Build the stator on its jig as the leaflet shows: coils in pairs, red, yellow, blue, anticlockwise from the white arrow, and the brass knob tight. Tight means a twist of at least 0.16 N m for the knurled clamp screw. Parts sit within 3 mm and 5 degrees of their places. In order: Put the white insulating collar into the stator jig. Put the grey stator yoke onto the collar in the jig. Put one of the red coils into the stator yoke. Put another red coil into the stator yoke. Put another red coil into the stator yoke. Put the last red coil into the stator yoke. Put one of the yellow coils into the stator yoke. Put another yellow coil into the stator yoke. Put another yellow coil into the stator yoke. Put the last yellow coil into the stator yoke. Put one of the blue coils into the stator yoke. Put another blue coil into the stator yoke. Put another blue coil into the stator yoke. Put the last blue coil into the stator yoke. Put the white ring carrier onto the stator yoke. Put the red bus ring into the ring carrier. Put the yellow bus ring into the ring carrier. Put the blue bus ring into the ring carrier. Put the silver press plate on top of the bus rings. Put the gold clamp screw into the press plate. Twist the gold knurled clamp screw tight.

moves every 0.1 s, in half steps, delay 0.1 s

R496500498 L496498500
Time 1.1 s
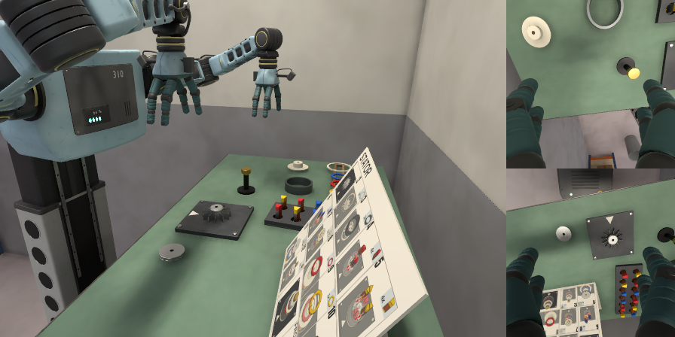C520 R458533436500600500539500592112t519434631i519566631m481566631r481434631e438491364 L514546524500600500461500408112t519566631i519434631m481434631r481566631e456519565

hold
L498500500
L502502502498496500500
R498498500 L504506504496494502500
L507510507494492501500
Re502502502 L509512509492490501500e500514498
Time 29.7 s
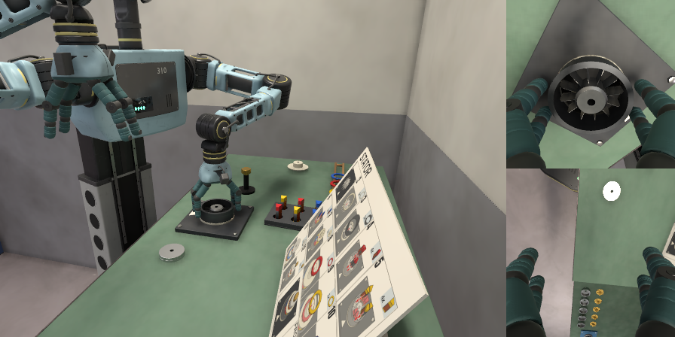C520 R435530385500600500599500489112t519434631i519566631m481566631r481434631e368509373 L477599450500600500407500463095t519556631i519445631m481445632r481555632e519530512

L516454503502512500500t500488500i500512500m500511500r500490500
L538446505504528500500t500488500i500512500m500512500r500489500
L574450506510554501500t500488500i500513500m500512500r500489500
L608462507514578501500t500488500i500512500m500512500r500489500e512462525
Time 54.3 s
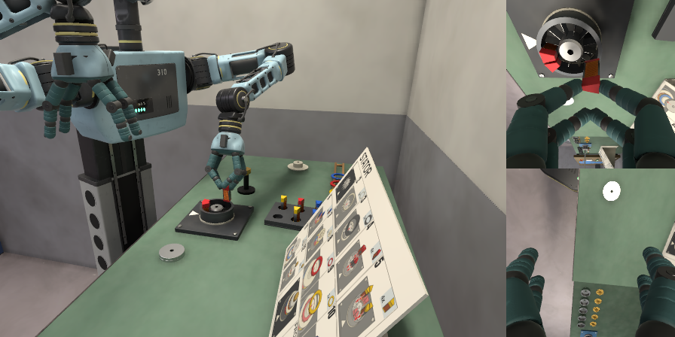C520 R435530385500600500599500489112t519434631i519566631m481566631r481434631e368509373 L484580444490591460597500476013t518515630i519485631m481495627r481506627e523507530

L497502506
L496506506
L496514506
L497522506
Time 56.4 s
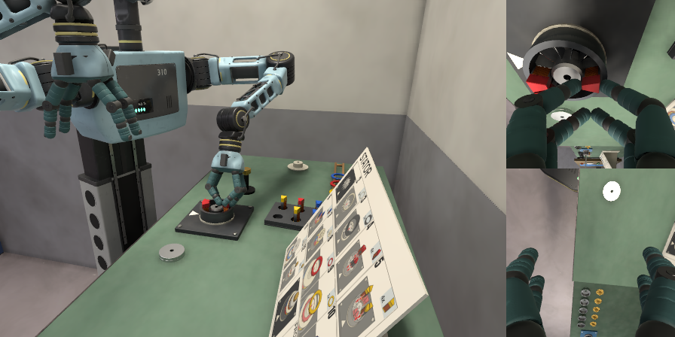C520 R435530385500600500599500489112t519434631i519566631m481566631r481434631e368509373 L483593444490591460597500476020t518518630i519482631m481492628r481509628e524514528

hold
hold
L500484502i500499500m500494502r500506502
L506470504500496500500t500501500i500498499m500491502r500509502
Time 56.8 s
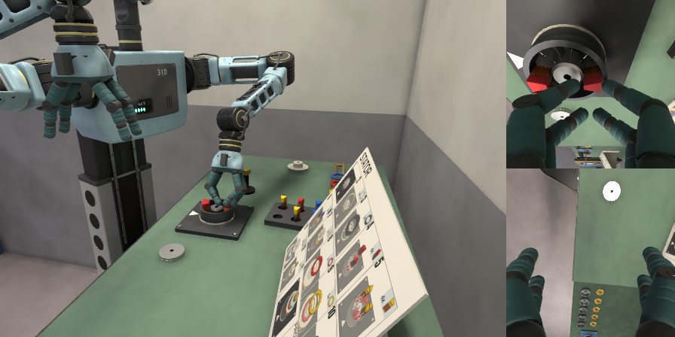C520 R435530385500600500599500489112t519434631i519566631m481566631r481434631e368509373 L483593444490591460597500476023t518520630i519481631m481490628r481510628e524514528

L525456508500480500500i500498500m500490503r500510503
L553454513500458500500t500502501i500498500e499474534
L591464518500430500500m500495501e499478540
L623478522500406500500
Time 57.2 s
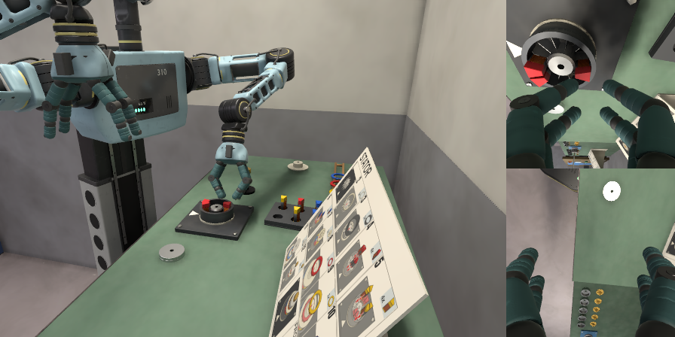C520 R435530385500600500599500489112t519434631i519566631m481566631r481434631e368509373 L488587445495591459599500489027t518521631i519479631m481480631r481520631e524511531

L644490528500388500500r500502500
L656498533500378500500
L658502535500374498500r500501500
L655504537500376498500e500504500
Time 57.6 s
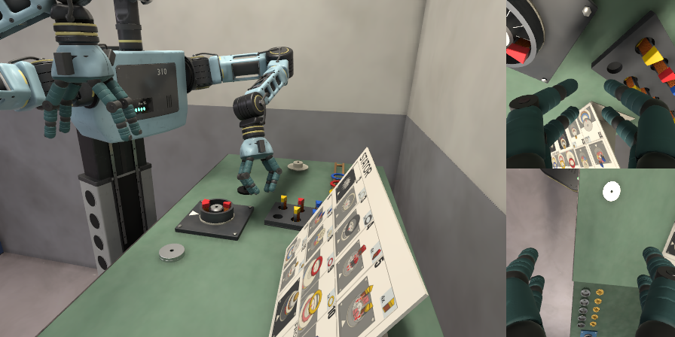C520 R435530385500600500599500489112t519434631i519566631m481566631r481434631e368509373 L508585449515591462592501538028t518522631i519478631m481478631r481522631e524510538

L641508536500386498500
L622512532500400498500
L590518526500426498500
L559520519502450498500
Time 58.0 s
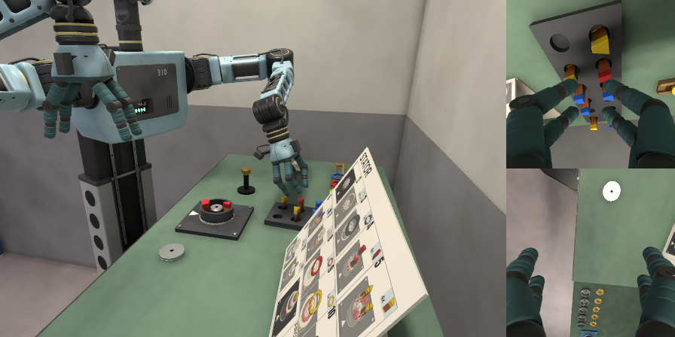C520 R435530385500600500599500489112t519434631i519566631m481566631r481434631e368510373 L533586455535592480547501588028t518522631i519478631m481478631r481522631e524511538

L531516511
L513510507500488498500
hold
hold
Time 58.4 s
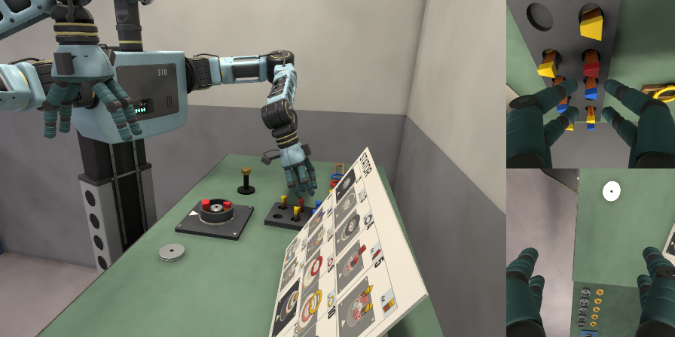C520 R435530385500600500599500489112t519434631i519566631m481566631r481434631e368510373 L539589456538592487533500594028t518522631i519478631m481478631r481522631e524513536

hold
hold
L498510502
L498522502
L498532502500498500500
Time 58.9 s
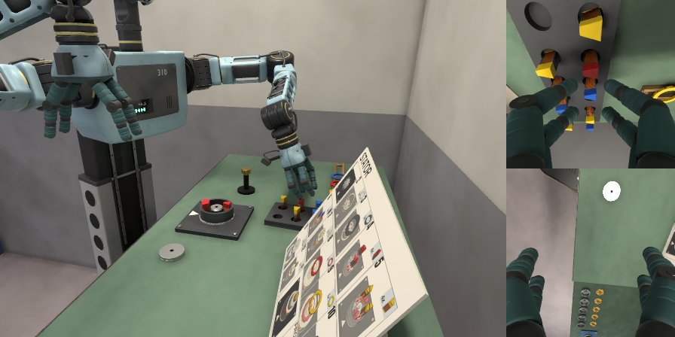C520 R435530385500600500599500489112t519434631i519566631m481566631r481434631e368510373 L539590456539591487532500595028t518522631i519478631m481478631r481522631e524513536

L498534502t500494499i500505500m500504500r500496500
L498526502
Lt500494500i500505500m500504500r500496500
L500506502t500496500i500505500m500504500r500496500
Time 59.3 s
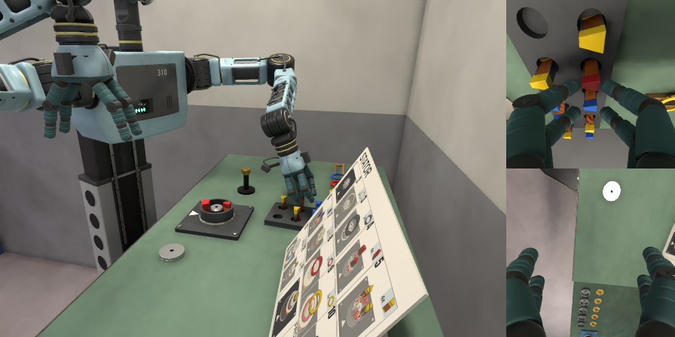C520 R435530385500600500599500489112t519434631i519566631m481566631r481434631e368510373 L539594456539591487532500595021t518518631i519481631m481480631r481520631e524515534

Lt500497500i500504500m500504500r500496500
Lt500501500i500500499m500504500r500496500
Lt500494498i500509497m500507498r500493498
Lt500488495i500518492m500515493r500485493
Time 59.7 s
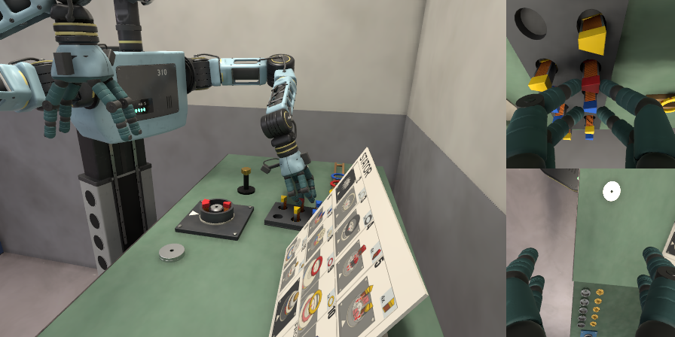C520 R435530385500600500599500489112t519434631i519566631m481566631r481434631e368510373 L539595456539591487532500595017t518516631i519483631m481485631r481515631e524516534

Lt500483493i500524489m500520490r500480490
L498498502
L498486502i500524489m500512494r500488494
L498470502i500523490m500511495r500489495
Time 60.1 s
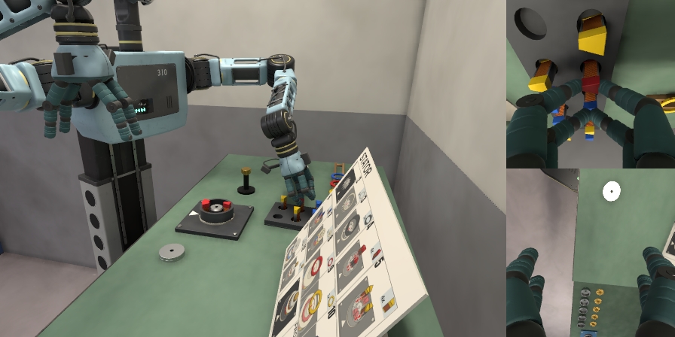C520 R435530385500600500599500489112t519434631i519566631m481566631r481434631e368510373 L539595456539591487532500595013t518514630i519485631m481494627r481506627e524516534

L500446502m500510495r500490495e497470506
L496426502500502500500
L480420498500510500500i500524489m500512494r500488494
L458426496500522500500
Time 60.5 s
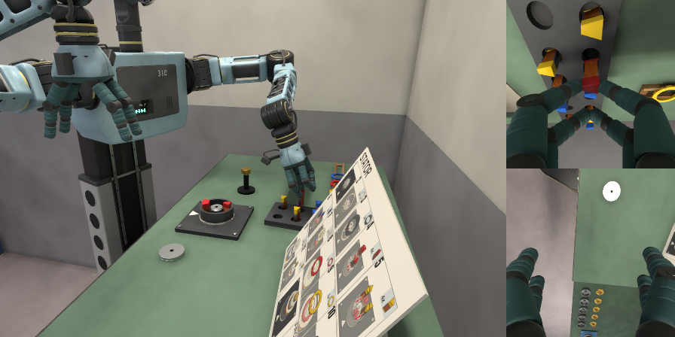C520 R435530385500600500599500489112t519434631i519566631m481566631r481434631e368510373 L539587456539591487532500595013t518514630i519485631m481494627r481506627e524512535

L423444489500540500500
L391462485500558500500
L361478480500574500500
L343488477500582500500e499488484
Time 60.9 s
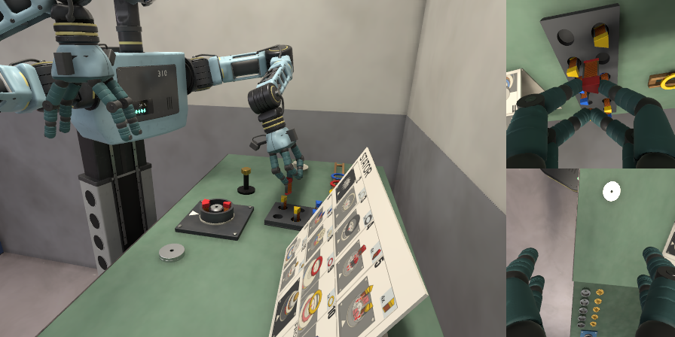C520 R435530385500600500599500489112t519434631i519566631m481566631r481434631e368510373 L526578454535591478552500585013t518514630i519485631m481494627r481506627e523508538

L335494478500586502500e498488472
L335496478502586502500
L349502483502578502500
L371508485500568502500
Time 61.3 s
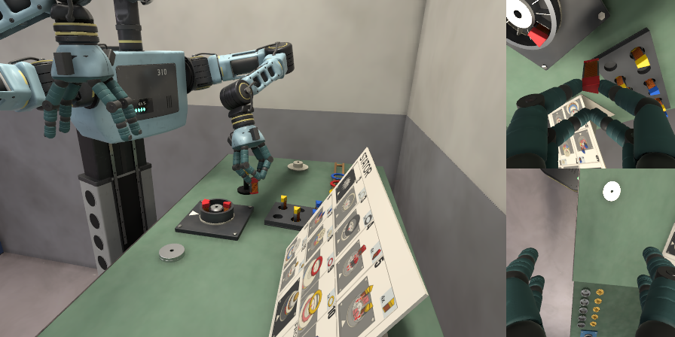C520 R435530385500600500599500489112t519434631i519566631m481566631r481434631e368509373 L501577450522591466584499554013t518514630i519485631m481494627r481506627e523506535

L406516492500548502500
L438520495500532502500
L466516499
hold
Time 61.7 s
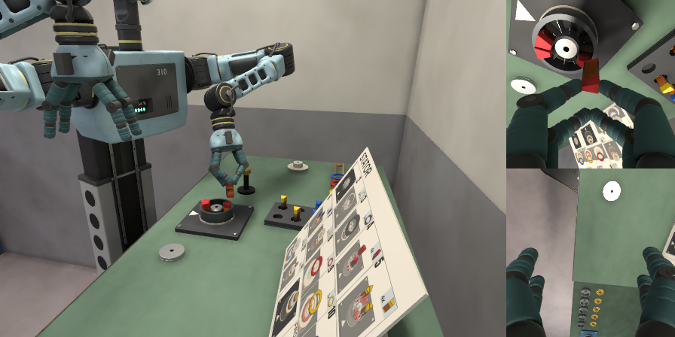C520 R435530385500600500599500489112t519434631i519566631m481566631r481434631e368509373 L487580448513592462595499530013t518514630i519485631m481494627r481506627e523507529

hold
hold
hold
hold
L500508502
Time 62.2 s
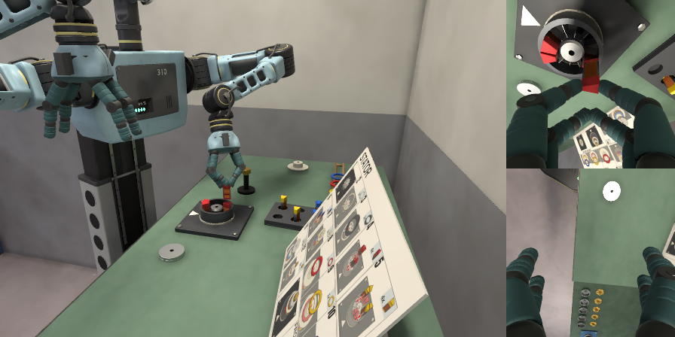C520 R435530385500600500599500489112t519434631i519566631m481566631r481434631e368509373 L485580448511592461596500528013t518514630i519485631m481494627r481506627e523507527

L500520502
L500532504
L500538504
L500544504i500525488
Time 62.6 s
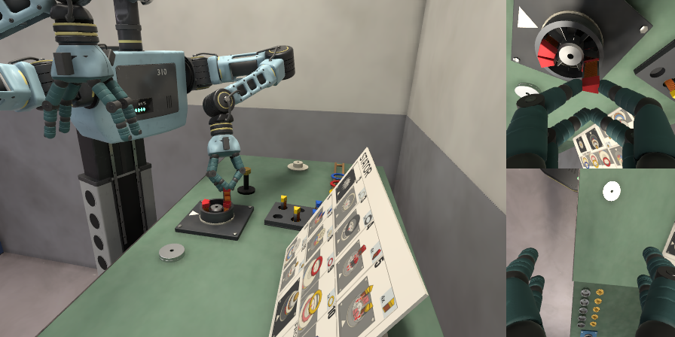C520 R435530385500600500599500489112t519434631i519566631m481566631r481434631e368509373 L485584448511592461596500528013t518514630i519485631m481494627r481506627e523509527

L500544504498500500500
L498540504
L498534504
L498522504
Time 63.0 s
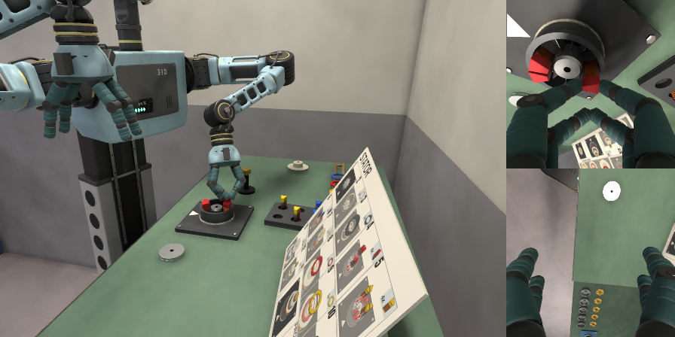C520 R435530385500600500599500489112t519434631i519566631m481566631r481434631e368509373 L485591448511591461596500528013t518514630i519485631m481494627r481506627e523513526

hold
hold
L500502502
hold
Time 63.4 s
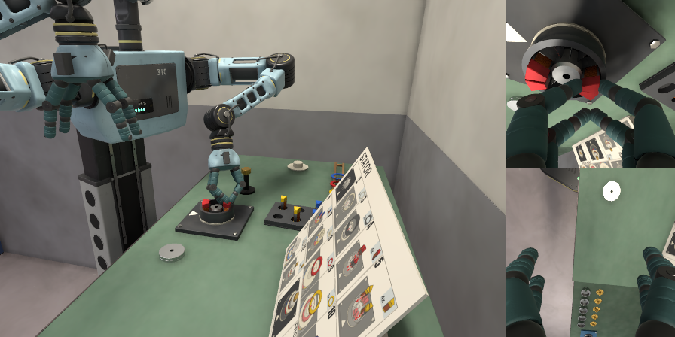C520 R435530385500600500599500489112t519434631i519566631m481566631r481434631e368509373 L485593448511591461596500528013t518514630i519485631m481494627r481506627e523515525

hold
L500498502t500488496i500519492m500509496r500491496
Lt500496499i500507498m500503499r500497499
Lt500501500i500499500m500499500r500501500
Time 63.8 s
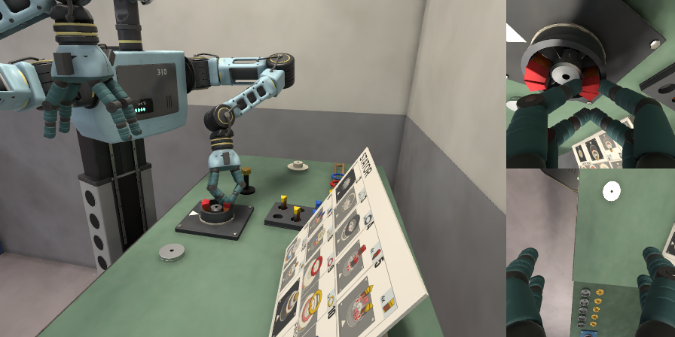C520 R435530385500600500599500489112t519434631i519566631m481566631r481434631e368509373 L485593448511591461596500528013t518514630i519485631m481494627r481506627e523515525

Lt500503500i500497500m500497500r500503500
Lt500505500i500495500m500495500r500505500
hold
Lt500502500i500498500m500495501r500506501
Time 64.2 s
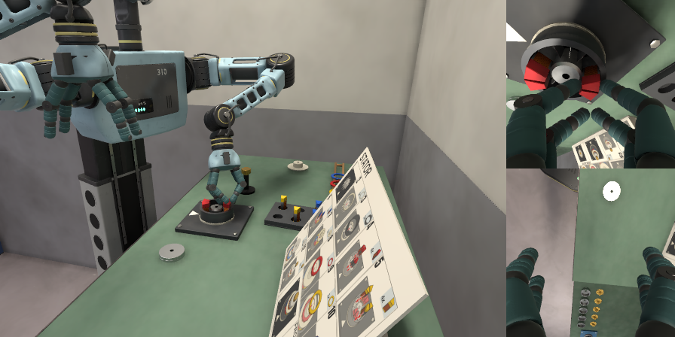C520 R435530385500600500599500489112t519434631i519566631m481566631r481434631e368509373 L485593448511591461596500528021t518518631i519481631m481491628r481509628e523515525

Lt500501500i500499500m500493502r500507502
L500496504m500492503r500508503
L500484504500498500500t500501500m500493502r500507502
L502468502500492500500t500502500i500499500m500494502r500506502e498480500
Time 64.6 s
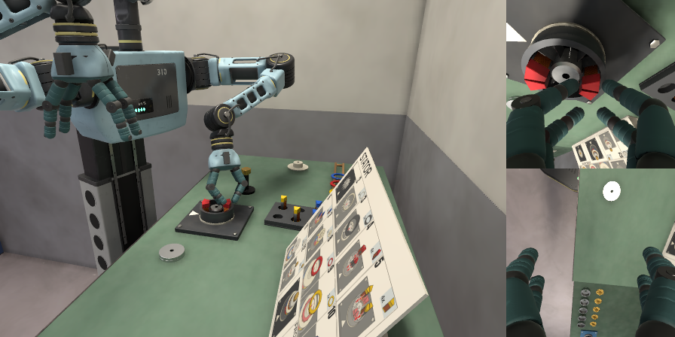C520 R435530385500600500599500489112t519434631i519566631m481566631r481434631e368509373 L485593448511591461596500528024t518520631i519479631m481484630r481517630e523515525

L512458501500470500500m500496501r500504501e500474498
L526454500500444500500i500499500e495474484
L540464501500416500500m500498500
L550476502500394500500r500501500
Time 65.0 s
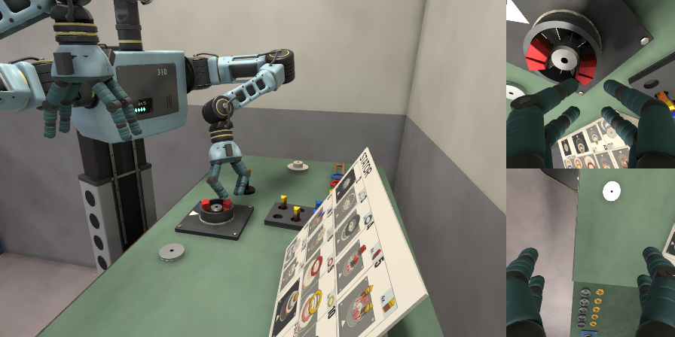C520 R435530385500600500599500489112t519434631i519566631m481566631r481434631e368509373 L487587448516591463592500540027t518522631i519479631m481479631r481521631e523512525

L554488503500382500500m500499500
L554496503500376498500
L554500505500374498500e487518445
L552500506500374498500e486518449
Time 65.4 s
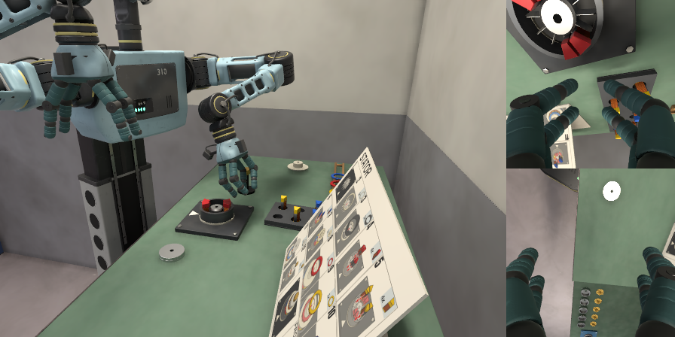C520 R435530385500600500599500489112t519434631i519566631m481566631r481434631e368509373 L497585448535592482545500589027t518522631i519478631m481478631r481522631e522513518

L550500506500374498500e484518450
L547498508500374498500
L546500506500374498500
L544500506500374498500
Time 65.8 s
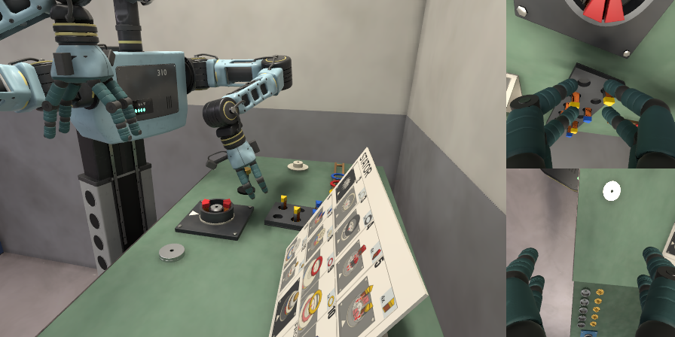C520 R435530385500600500599500489112t519434631i519566631m481566631r481434631e368510373 L505585450539592509478500598027t518522631i519478631m481478631r481522631e520516511

L542500506500374498500
L540500505500374498500e488522475
L538500503500374498500e488512475
L538500501500374498500e490500479
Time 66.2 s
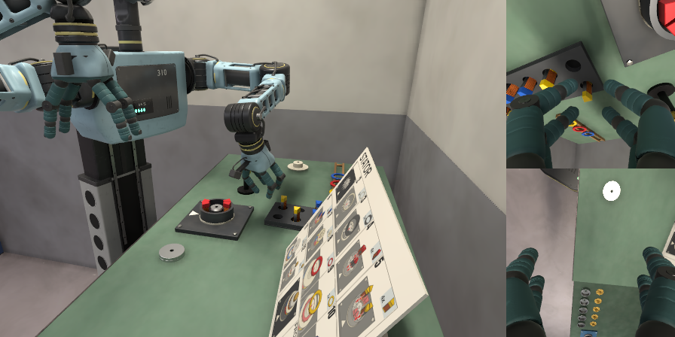C520 R435530385500600500599500489112t519434631i519566631m481566631r481434631e368510373 L511585450527591530426499567027t518522631i519478631m481478631r481522631e518520506

L536502499498374500500e493502485
L537500495498374498500
L539500493498374500500
L539500493500374500500
